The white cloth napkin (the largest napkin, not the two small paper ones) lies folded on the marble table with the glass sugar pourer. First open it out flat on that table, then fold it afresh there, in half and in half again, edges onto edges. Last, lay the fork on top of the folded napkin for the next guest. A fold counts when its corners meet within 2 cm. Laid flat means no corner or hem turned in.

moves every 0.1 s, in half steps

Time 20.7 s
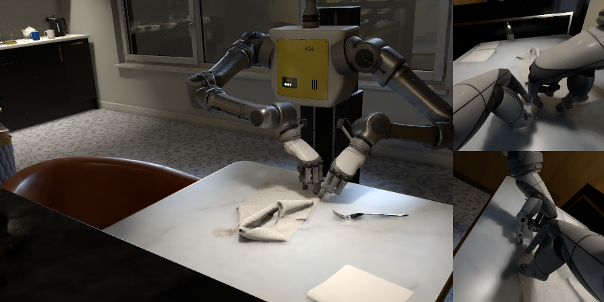C519 R554644570501600498554498416013t515530634i517572635m507547580r489543571e475583649 L562645563456587521544501590014t515470634i516428636m507453580r489457572e678620606

R486498509
R485498507
R485500507t500499500
R486500508
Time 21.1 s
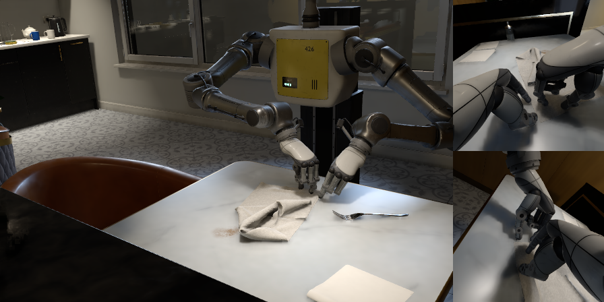C519 R551645571501600498554498416013t515530634i517572635m507547580r489543571e472583650 L562645563456587521544501590014t515470634i516428636m507453580r489457572e678620605

R491498507
hold
hold
hold
L499498502t500501501
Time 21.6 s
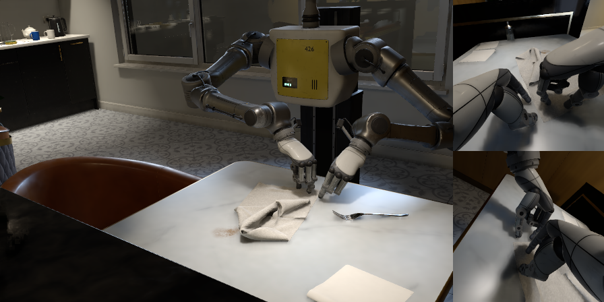C519 R550644572501600498554498416013t515529634i517572635m507547580r489543571e471583651 L562645563456587521544501590014t515470634i516428636m507453580r489457572e678620605

L500492504
L499486513503500499500
Rt500499500 L500484523508500497500
L498488533511502494500t500499499
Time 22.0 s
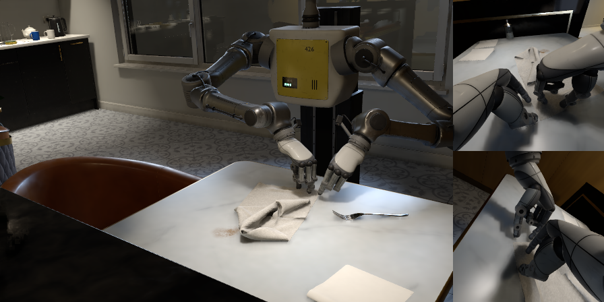C519 R550644572501600498554498416014t515529634i517572635m507547580r489543571e471583651 L562643566458587524544497590015t515471635i516428636m507453580r489457572e678618604

L498496538514504492500
L499504530511502494500
L498512516
L500512506503502499500
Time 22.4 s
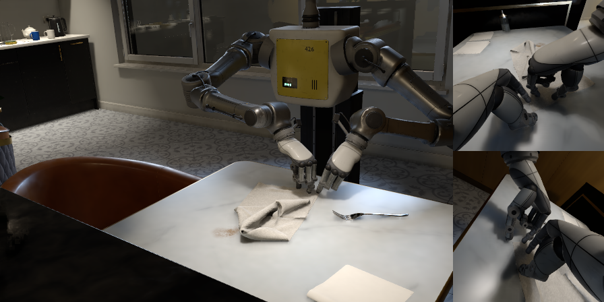C519 R550644572501600498554498416014t515529634i517572635m507547580r489543571e471583651 L562644571461587530545490589013t515470634i516428636m507453580r489457572e677617603

L500510504
Rt500501500
hold
hold
R494498504
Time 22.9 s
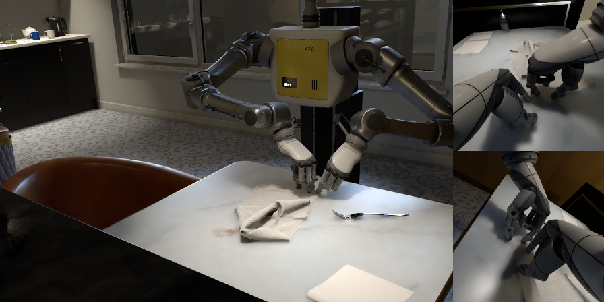C519 R550644572501600498554498416013t515529634i517572635m507547580r489543571e471583651 L562644571461587530546490588013t515470634i516428635m507453580r489457572e678617603

R490498505
R487498506t500499500
R489500506 Li499501500
R488500508
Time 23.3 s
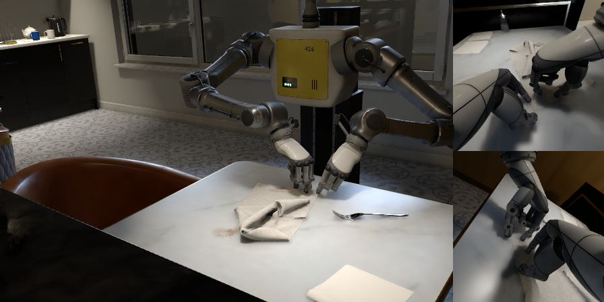C519 R547645573501600498554498416014t515529634i517572635m507547580r489543571e469583652 L562644571461587530546490588013t515470634i516428635m507453580r489457572e678617603

R489498506
R492498505
hold
hold
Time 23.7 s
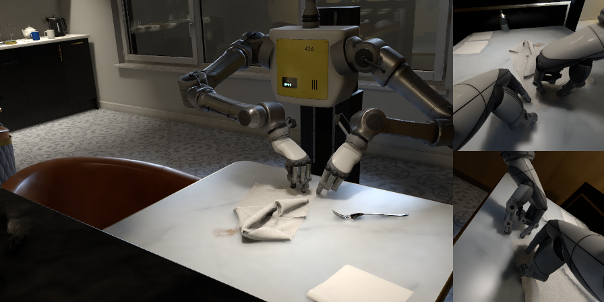C519 R546645574501600498554498416014t515529634i517572635m507547580r489543571e468583653 L562644571461587530546490588013t515470634i516428635m507453580r489457572e678618603

hold
L500500504
L499496502
L494490498
L488484493
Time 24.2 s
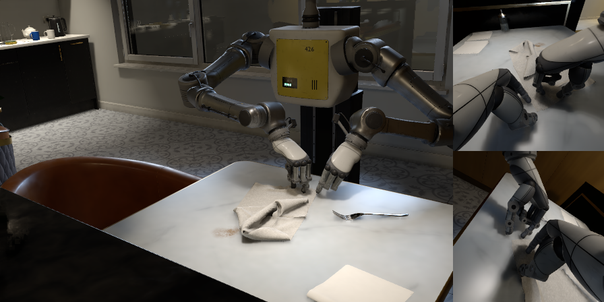C519 R546645573501600498554498416014t515529634i517572635m507547580r489543571e468583653 L561643570461587530546489588013t515470634i516429635m507453580r489457572e677617602

L480488490
L477498487
L485506490i500499500
L495512496
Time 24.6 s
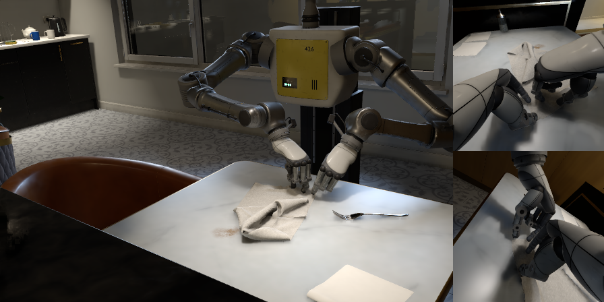C519 R546645573501600498554498416014t515529634i517572635m507547580r489543571e468583653 L558644568461587531546489588013t515470634i516428635m507453580r489457572e673618599

L499510502
L499506504
L499506504
hold
hold
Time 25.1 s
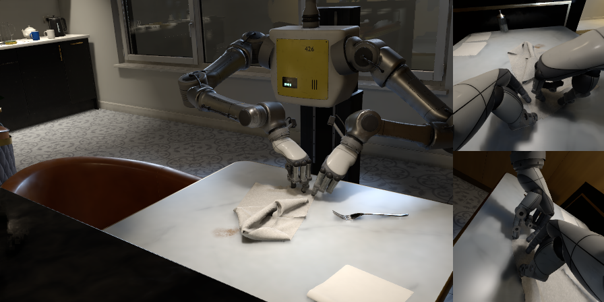C519 R546644574501600498554498416014t515529634i517572635m507547580r489543571e468583653 L558644567461587530546490588013t515470634i516429635m507453580r489457572e673619600

R499500504t500501500i500498500
R496500505t501505500i500495500
R495500509
R495500509i500495500
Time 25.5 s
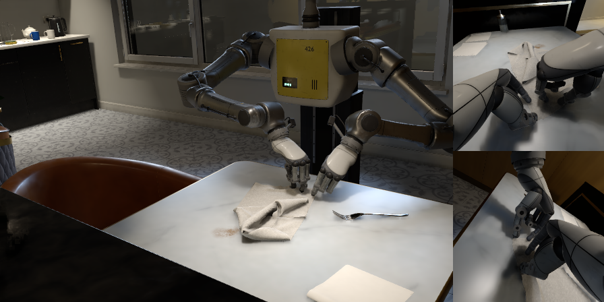C519 R545645574501600498554498416007t516534634i517567636m507547580r489543571e467583654 L558644567461587530546490588013t515470634i516429635m507453580r489457572e673619600

R495500507t500503500i500495500
R493500506t500503500i500495500
R493500508i501494500
R493500508t501503501i501494500 Li499498501
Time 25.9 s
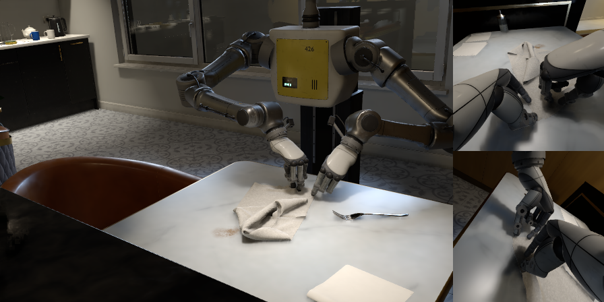C519 R544645575501600498554498416000t516538634i517561636m507547580r489543571e466583654 L558644567461587530546490588013t515470634i516429635m507453580r489457572e673619600

R495498507i501494500
R495500507t501503500i501494499
Rt501504500i501493498
Rt501504500
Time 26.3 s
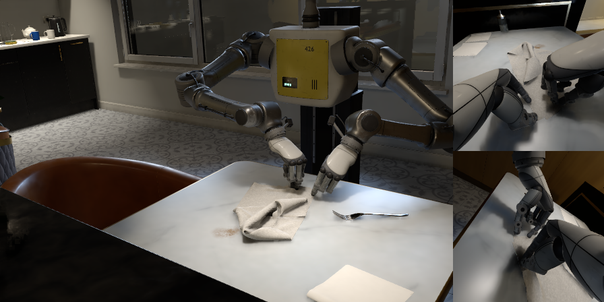C519 R543645576501600498554498416000t517542634i518555635m507547580r489543571e465583655 L558644567461587530546490588013t515470634i516429636m507453580r489457572e673619600

hold
Rt501505500 Li499497500
Rt501506500
Rt501507500
